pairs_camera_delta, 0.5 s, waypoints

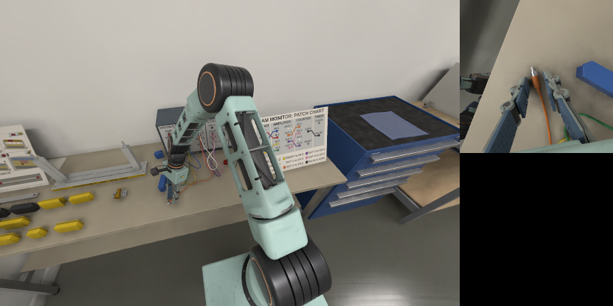R -266 203 754, -25 85 47, -76 -47 45, 28. Base. Head -14 46. Camera 706, 0 -70 -72

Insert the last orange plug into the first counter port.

position x=+0 y=+1 z=+1 rotation rx=+0.0 ry=+0.3 rz=+0.4 grip=-28 | base forward=+0 left=+0 turn_left=+0.0 | head pan=+0.0 tilt=-0.1
